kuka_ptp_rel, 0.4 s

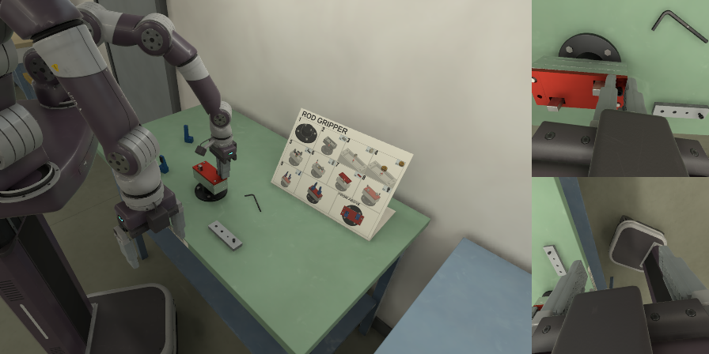R joints 31 13 21 124 0 23 26, 308 -339 1086, 0 0 -100, -84 -54 0, 94. L joints -11 52 33 68 0 28 35, 492 101 907, -1 0 -100, 40 -92 0, 13. Torso joints 855. Base. Camera 401 -806 1602, 20 76 -62, 97 -23 3

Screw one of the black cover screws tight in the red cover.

R: PTP_REL {A1 -0.01, A2 -0.05, A3 0.00, A4 0.05, A5 -0.01, A6 -0.02, A7 0.02}
L: PTP_REL {A1 -0.99, A2 -0.03, A3 0.08, A4 -0.03, A5 -0.21, A6 -0.25, A7 -46.50}
L: GRIP(0.2)
